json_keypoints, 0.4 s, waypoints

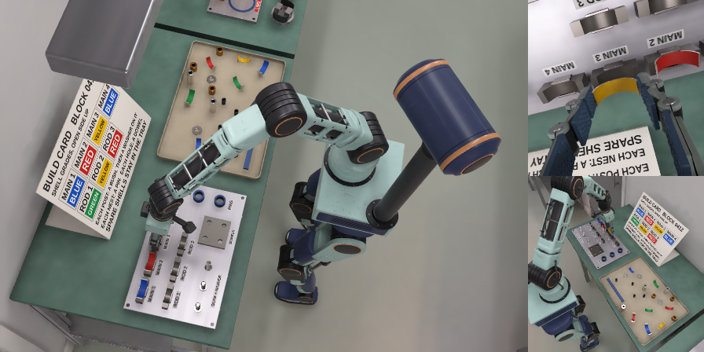R 510 295 92, 14 0 -99, -1 100 0, 52. Base. Camera 256 789 1641, 0 -43 -90, -97 -21 10
{"arm": {"points": [493.8, 295.2, 210.8, 510.5, 259.3, 91.9, 510.0, 331.6, 92.0]}, "base": [0.0, 0.0, 0.000]}

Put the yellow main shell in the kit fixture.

{"arm": {"points": [491.7, 295.1, 199.3, 509.0, 264.2, 80.3, 508.6, 327.4, 80.6]}, "base": [-0.3, -0.6, -0.001]}
